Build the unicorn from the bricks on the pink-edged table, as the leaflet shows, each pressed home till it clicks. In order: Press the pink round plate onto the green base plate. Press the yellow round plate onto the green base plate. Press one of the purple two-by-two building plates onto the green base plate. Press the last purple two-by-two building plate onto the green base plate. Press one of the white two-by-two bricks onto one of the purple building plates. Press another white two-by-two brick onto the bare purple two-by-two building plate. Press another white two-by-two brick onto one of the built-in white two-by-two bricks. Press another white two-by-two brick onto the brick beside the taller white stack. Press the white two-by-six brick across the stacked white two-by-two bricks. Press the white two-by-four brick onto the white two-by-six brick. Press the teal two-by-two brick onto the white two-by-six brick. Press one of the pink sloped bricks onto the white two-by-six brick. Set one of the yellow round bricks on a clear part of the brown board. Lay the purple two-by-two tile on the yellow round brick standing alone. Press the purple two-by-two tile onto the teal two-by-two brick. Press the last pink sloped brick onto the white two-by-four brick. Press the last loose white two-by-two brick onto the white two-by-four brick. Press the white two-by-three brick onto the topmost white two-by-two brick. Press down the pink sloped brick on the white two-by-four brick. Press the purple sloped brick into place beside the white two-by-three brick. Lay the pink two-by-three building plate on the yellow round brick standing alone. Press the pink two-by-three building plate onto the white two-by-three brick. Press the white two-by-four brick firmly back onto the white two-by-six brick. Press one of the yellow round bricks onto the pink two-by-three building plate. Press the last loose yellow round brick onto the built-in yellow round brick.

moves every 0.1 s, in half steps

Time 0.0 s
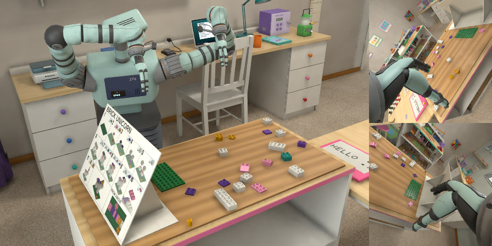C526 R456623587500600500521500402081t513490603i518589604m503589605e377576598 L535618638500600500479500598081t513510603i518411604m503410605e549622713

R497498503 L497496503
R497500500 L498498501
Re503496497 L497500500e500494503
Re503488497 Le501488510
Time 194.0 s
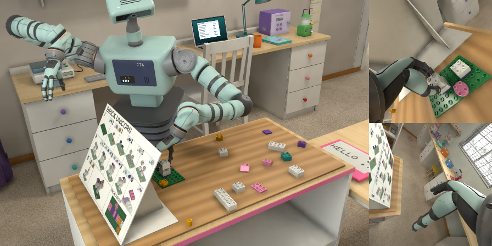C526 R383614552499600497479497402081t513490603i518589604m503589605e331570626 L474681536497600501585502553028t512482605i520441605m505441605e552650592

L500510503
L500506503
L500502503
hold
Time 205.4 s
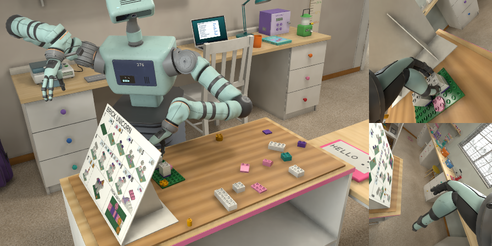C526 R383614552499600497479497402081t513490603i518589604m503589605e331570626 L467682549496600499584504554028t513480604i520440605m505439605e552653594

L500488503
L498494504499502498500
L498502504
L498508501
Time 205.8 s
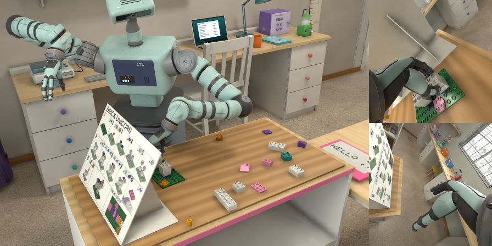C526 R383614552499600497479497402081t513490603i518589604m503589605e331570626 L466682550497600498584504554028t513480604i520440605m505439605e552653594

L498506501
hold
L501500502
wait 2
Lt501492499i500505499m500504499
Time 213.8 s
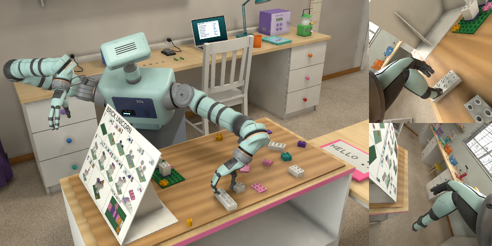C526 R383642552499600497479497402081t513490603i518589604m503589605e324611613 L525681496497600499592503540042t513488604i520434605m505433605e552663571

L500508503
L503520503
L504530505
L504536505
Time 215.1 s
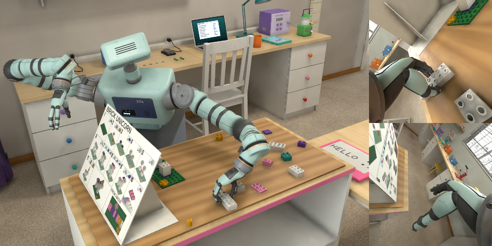C526 R383642552499600497479497402081t513490603i518589604m503589605e324611613 L526691496497600499592503540032t513483604i520438605m505438605e552669573

Lt500498500i500503500m500504500
Lt500497500
Lt500501500i500505500m500505500
Lt500498500i499500500m500500499
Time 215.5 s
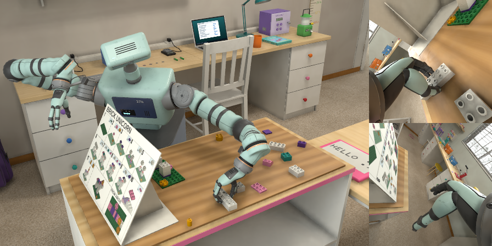C526 R383642552499600497479497402081t513490603i518589604m503589605e324611613 L526691496497600499592503540029t513482604i520440605m506441606e552669573

Lt501493499i500501500m500501499
Lt501491499
Li500503500m500503500
Li500504499m500504499
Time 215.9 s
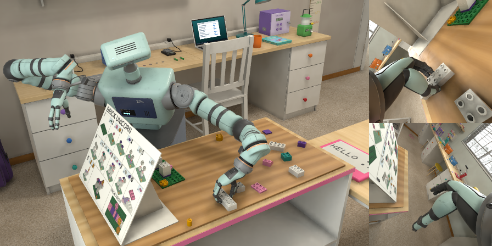C526 R383642552499600497479497402081t513490603i518589604m503589605e324611613 L526691496497600499592503540028t513480604i520440606m506440605e552669573

Lt500494499
L500492503
L500486503
L498474501
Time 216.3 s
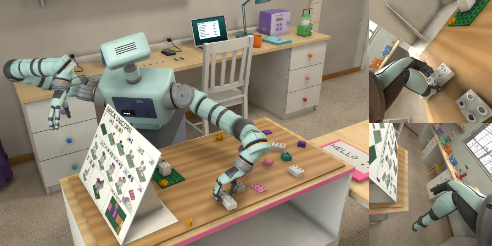C526 R383642552499600497479497402081t513490603i518589604m503589605e324611613 L526689496497600499592503540028t513481604i520440605m506440605e552668572

L497466503
L498460504
L500456503
L500468503
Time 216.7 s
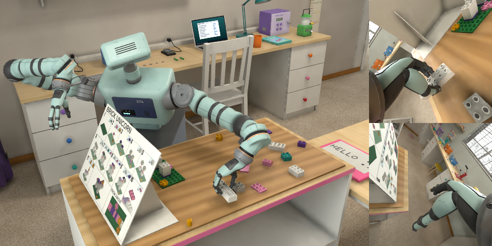C526 R383642552499600497479497402081t513490603i518589604m503589605e324611613 L526681496498600499592503540028t513481604i520440605m506440605e552664571

L498482504
hold
L500494503
hold
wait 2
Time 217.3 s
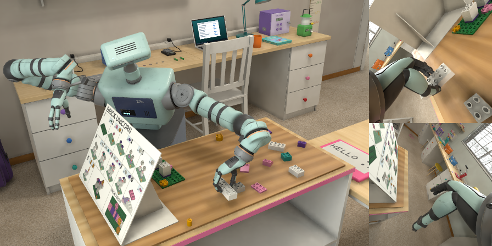C526 R383642552499600497479497402081t513490603i518589604m503589605e324611613 L526680496497600499592503540028t513481604i520440605m506440605e552662571

R500486506e502492499 L498484504e495490497
R499468508497500500500e502476506 L498464504497500500500e493466501
R499452508e506458510 L500448506e490446503
R499442508e509450511 L499440508e486440502
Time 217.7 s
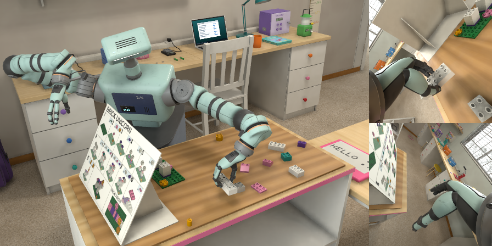C526 R383637552499600496479496402081t513490603i518589604m503589605e324605615 L526675496497600498592503540028t513481604i520440605m506440605e552655572

R500446506e509452508 L500446506e483444499
R498456501500500500500e508456506 L498456501e482450497
R499462498e506458508 L497462500e482454500
R499464498e506458508 L498462501e482454500
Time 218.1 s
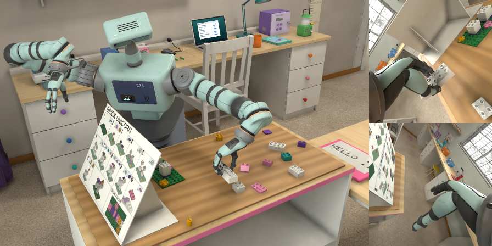C526 R383625553499600496479496402081t513490603i518589604m503589605e326594618 L526663496497600498592503540028t513481604i520440605m506440605e549643573

R498462501e506458508 L500458503e480454498
R497462503e506462508 L498462504e479456497
R497464503e505462506 L497464503e477456498
R497466500500500500500e507460505 L497466500e475454495
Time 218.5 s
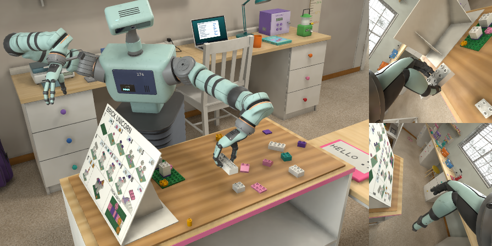C526 R383617553499600496479496402081t513490603i518589604m503589605e327585620 L526655496497600498592503540028t513481604i520440605m506440605e546633573

R497474497e507462505 L497474500e473456496
R497488497502500499500e506476500 L498488501502500499500e475470495
R499498498 L498498501
hold
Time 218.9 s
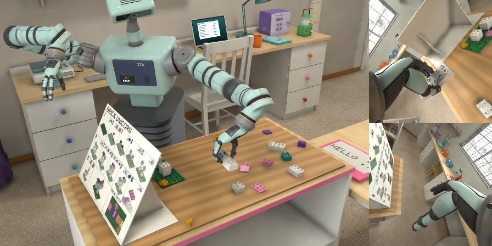C526 R383615552500600497479497402081t513490603i518589604m503589605e328579621 L526653496497600499592503540028t513481604i520440605m506440605e542627573

hold
hold
hold
L489494515499498498500
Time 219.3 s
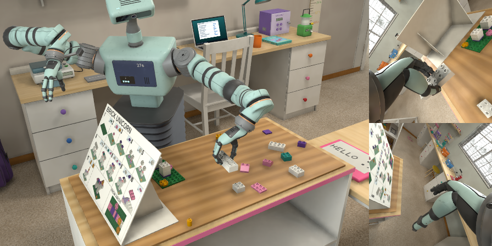C526 R383615552500600497479497402081t513490603i518589604m503589605e328580621 L526653496498600499592502540028t513481604i520440605m506440605e542627573

L474496525
L454500541500498500500
L437504556501496502500
L431506564501496502500
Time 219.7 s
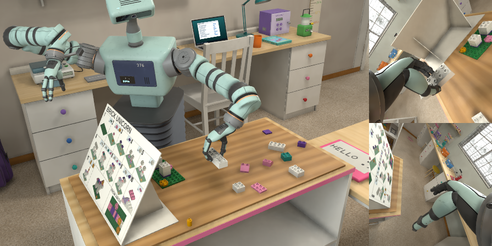C526 R383615552500600497479497402081t513490603i518589604m503589605e328580621 L517654503499600499591501542028t513481604i520440605m506440605e549633580

L425506566501496502500
L425510566501496502500t501493499
L426512565501494502500
L428514563501494502500
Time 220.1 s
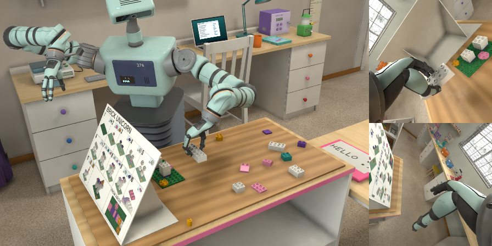C526 R383615552500600497479497402081t513490603i518589604m503589605e328580621 L501657517499600499589501546028t513481605i520440605m506440605e555637587

L425518563501496502500e500524513
L427520562501496502500e495528507
L429522562501494502500e493524504
L429528562500494500500e490526501
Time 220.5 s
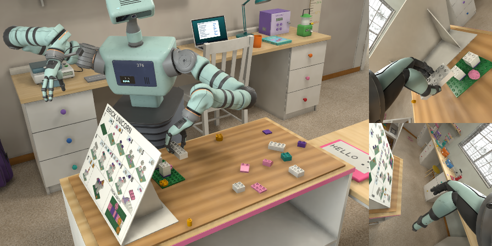C526 R383615552500600497479497402081t513490603i518589604m503589605e328580621 L485662530499600499587501550028t513481605i520440605m506440605e555642590

L432528559500496500500e485526497
L442530552e482530497
L454528541500498500500
R500498503 L471524527
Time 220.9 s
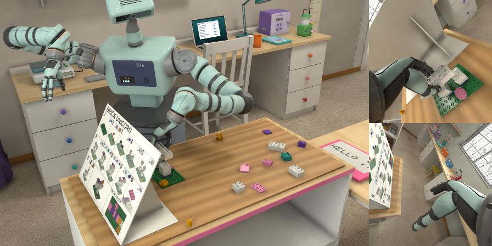C526 R383615552500600497479497402081t513490603i518589604m503589605e328579621 L472670541500600499585501552028t513481605i520440605m506440605e552647589

L485518513
hold
L500500503
hold
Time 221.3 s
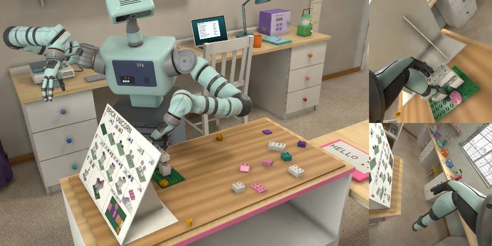C526 R383615552500600497479497402081t513490603i518589604m503589605e328580621 L470672543500600499585501552028t513481605i520440605m506440605e551649590

hold
hold
L501506502500502503500
L501516502
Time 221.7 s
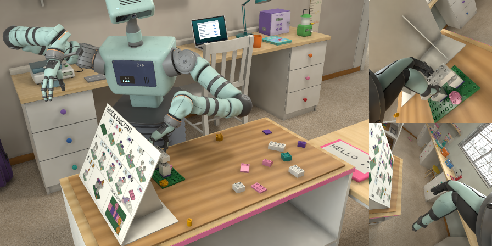C526 R383615552500600497479497402081t513490603i518589604m503589605e328580621 L471674543499600499586502552028t513481605i520440605m506440605e551650590

L501518502
L500514500
L498510501
L500506503
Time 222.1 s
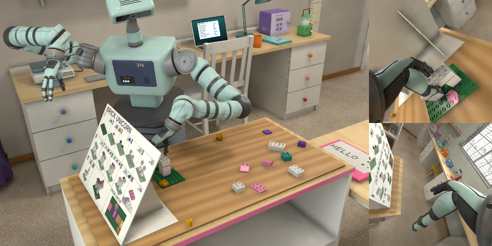C526 R383615552500600497479497402081t513490603i518589604m503589605e328580621 L470677543499600499586502552028t513481605i520440605m506440605e551653592

hold
hold
hold
L500502503t502486496i499506499m499506499
Lt502477492i498511497m499510497
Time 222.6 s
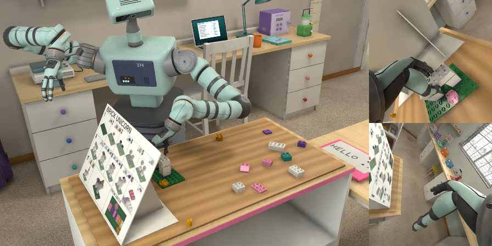C526 R383615552500600497479497402081t513490603i518589604m503589605e328580621 L470678543499600499586502552027t513480604i520440605m505440605e551653592

L501508502t503473490i498513496m499512496
L500512500i498514496m500513496
L498518501
L500522500
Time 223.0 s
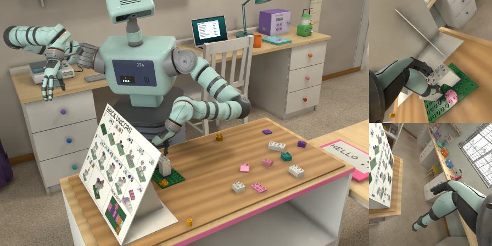C526 R383615552500600497479497402081t513490603i518589604m503589605e328580621 L470679543498600498586502552026t513479604i519441605m506441605e551654593

L500520500i499513497
R500498500
L501516502
hold
L501514502t502480494i499510498m499510497
L501506502t500493498i500503499m500504499
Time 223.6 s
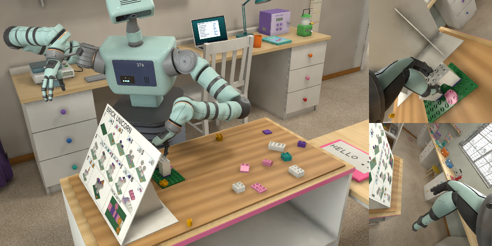C526 R383615552500600497479497402081t513490603i518589604m503589605e328580621 L470679543498600498586502552026t513479604i520441605m506441605e551654593

L500498500t500501500i500499500m500499500
L500494500t500501500i500499500
L500490503t500501500i500498500m500498500
L501482504t500501500i500498500m500498500
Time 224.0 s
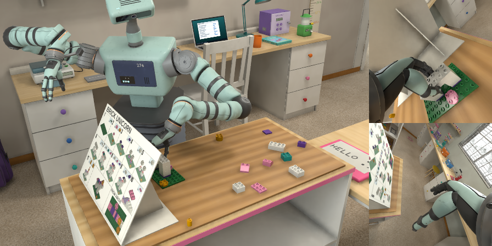C526 R383615552500600497479497402081t513490603i518589604m503589605e328580621 L470678542499600499586502552031t513482604i520439605m506439605e551653592

L504472505t500506500i500494500m500494500e499492496
L515460508t500507500i500493500m500494500
L533456511500498500500t500503500i500497500m500497500
L564464520500494500500t500501500
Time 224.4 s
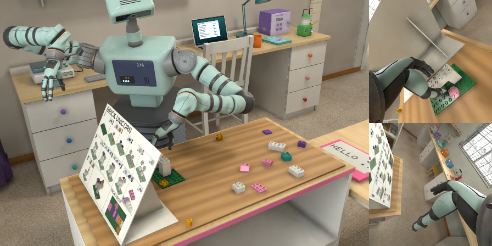C526 R383615552500600497479497402081t513490603i518589604m503589605e328579621 L476670544499600498585502553041t513487604i520433605m506434605e555648593

L593476529501490502500e565462568
L604484533501488502500e565466587
L605490535500488500500e556472594
L605494535502486499500e543482597
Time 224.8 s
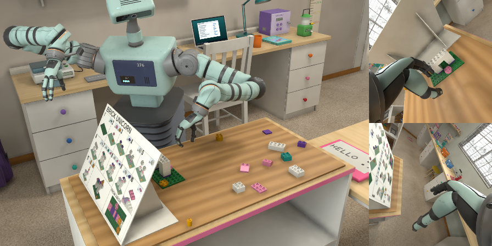C526 R383615552500600497479497402081t513490603i518589604m503589605e328579621 L499667551497600498580503560041t513487604i520434605m506434605e569640612

L605496532502486499500e531494596
L605498532500484497500e520504595
L606500533500484497500e511510590
L606502533502484499500e504514588
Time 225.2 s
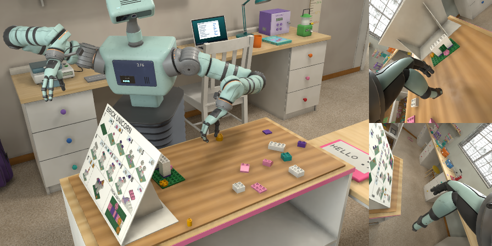C526 R383615552500600497479497402081t513490603i518589604m503589605e328579621 L522667558498600498573503569041t513487604i520434605m506434605e573641634

L606506533502482499500e496516579
L606510533502482499500
L604514533502484499500
L604516533500484497500
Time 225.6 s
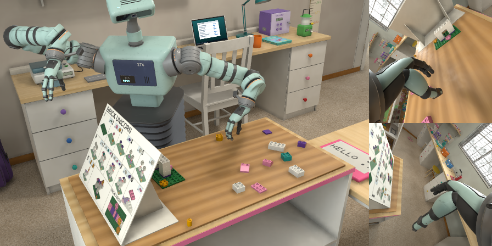C526 R383615552500600497479497402081t513490603i518589604m503589605e328579621 L545670565497600498563503577041t513487604i520434605m506434605e572645650

L605518532500484497500
L606522533502484499500e486516536
L605522535502484499500
L604522533502486499500
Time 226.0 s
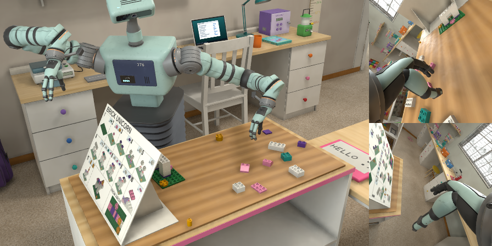C526 R383615552500600497479497402081t513490603i518589604m503589605e328579621 L568674572498600498554503584041t513487604i520434605m506434605e569647659

L601522533502488499500
L591522531499488498500
L574522526499490498500
L549518518
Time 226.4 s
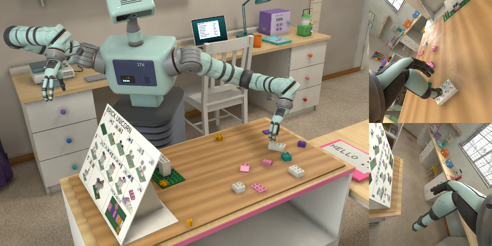C526 R383615552500600497479497402081t513490603i518589604m503589605e328579621 L586679577497600497548504588041t513487604i520434605m506434605e568648661

L527514511
L511508507
hold
hold
hold
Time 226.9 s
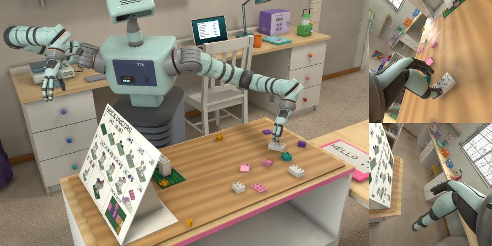C526 R383615552500600497479497402081t513490603i518589604m503589605e328579621 L589681578498600497548503588041t513487604i520434605m506434605e568649661

L500508503502498499500
L501520504e492520496
L500530506500498497500
L500536506
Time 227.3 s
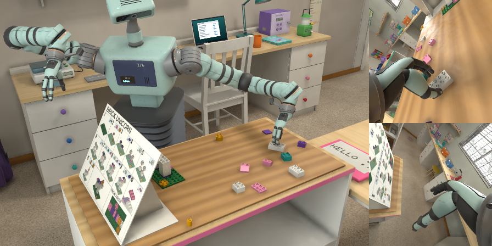C526 R383615552500600497479497402081t513490603i518589604m503589605e328580621 L589685578499600498547502588041t513487604i520434605m506434605e566652660

L501528504
L500516503
hold
hold
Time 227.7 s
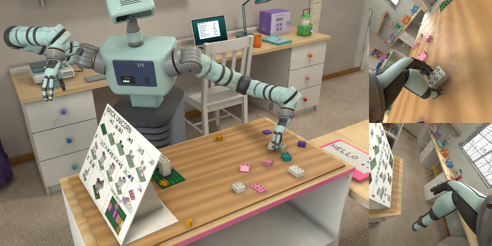C526 R383615552500600497479497402081t513490603i518589604m503589605e328580621 L589691579499600498547502588041t513487604i520434605m506434605e565655660

L498496501t500497500i500502500m500502500
Lt500491500i500508500m500508500
Lt500498500i500501500m499500500
Lt500495500i500502500m499502500
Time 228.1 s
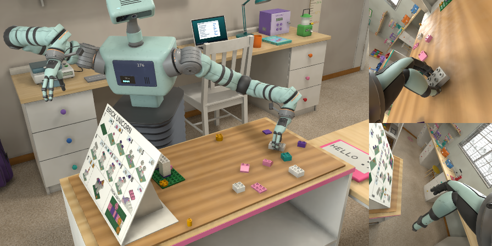C526 R383615552500600497479497402081t513490603i518589604m503589605e328580621 L589691579499600498547502588032t513483604i520438605m505437605e565655660

Lt500498500i500503500m500504500
Lm500505500
Lt500502500i500504500m500505500
Lt500498500i500499500m500500499
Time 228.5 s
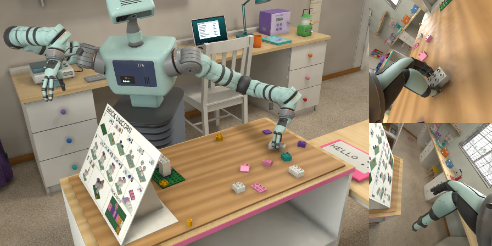C526 R383615552500600497479497402081t513490603i518589604m503589605e328580621 L589691579499600498547502588030t513483604i520441605m505441605e565655660

Lt500493499i500501500m500501499
Lt501491499
Lt500493499i499503500m500502500
Lm500504499
Li499504499
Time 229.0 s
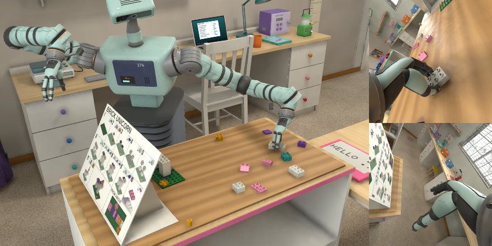C526 R383615552500600497479497402081t513490603i518589604m503589605e328580621 L589691579499600498547502588028t513480604i520440606m505440605e565655660

L498492501i500504499
L498486501
L500476503
L500466503
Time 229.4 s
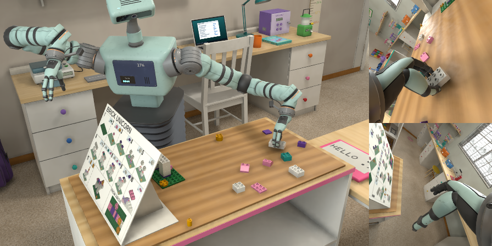C526 R383615552500600497479497402081t513490603i518589604m503589605e328580621 L589688579499600498547502588028t513481604i520440605m505440605e566654661

L498458501
L497456503
L498470504
L500482503
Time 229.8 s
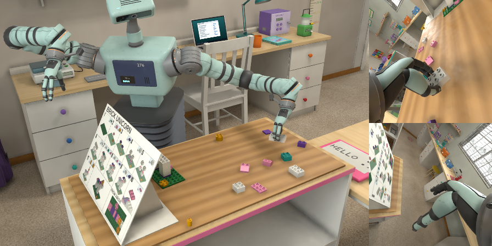C526 R383615552500600497479497402081t513490603i518589604m503589605e328580621 L589681579499600498547502588028t513481604i520440605m505440605e568649662

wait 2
L498496501
hold
L496496501
L485492497
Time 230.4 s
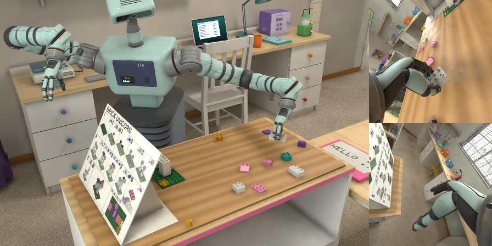C526 R383615552500600497479497402081t513490603i518589604m503589605e328580621 L589680579499600498547502588028t513481604i520440605m505440605e568648662

L468488490500502500500
L445482481500506500500
L423476473500508500500e502500490
L412472470500510500500
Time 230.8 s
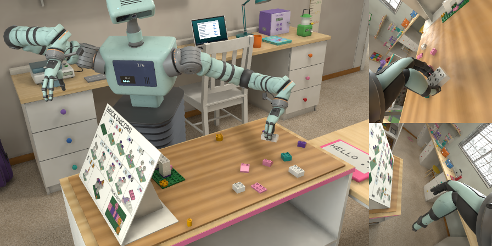C526 R383615552500600497479497402081t513490603i518589604m503589605e328580621 L577677574500600498550501587028t513481604i520440605m505440605e568648661

L408472468498512501500
L408472468500514503500
L409472467501514502500
L408472468498514501500e512490456
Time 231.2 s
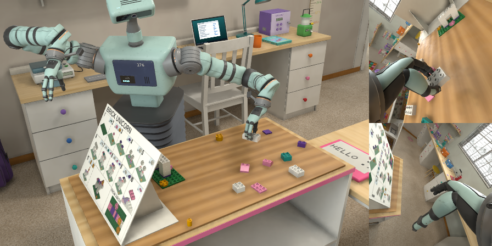C526 R383615552500600497479497402081t513490603i518589604m503589605e328580621 L557672567500600499558501582028t513481604i520440605m505440605e571645655

L406472466498514501500e512492448
L406474466498514501500
L405478468498516501500
L406480466500516500500
